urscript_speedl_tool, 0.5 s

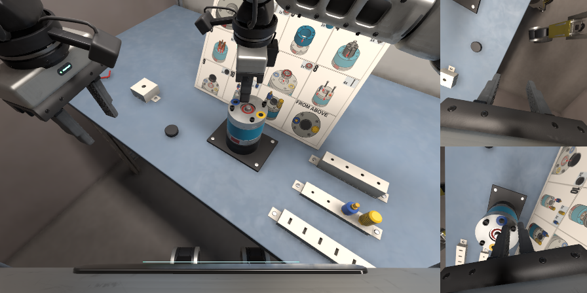R 54 298 332, 0 100 2, 8 -2 100, 17. L -199 247 204, 0 100 0, -36 0 -93, 50. Base. Head 0 57. Camera 441, 0 84 54, 100 0 0

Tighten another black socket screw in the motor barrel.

speedl(in_tool([0.000, 0.000, 0.000, 0.00, 0.00, -0.35]), a=5) # right
rq_move(216) # right
speedl(in_tool([0.000, 0.000, 0.000, 0.00, 0.00, 0.00]), a=5) # left
rq_move(139) # left
set_base([0.000, 0.000, 0.000])
set_head([0.00, 0.00])
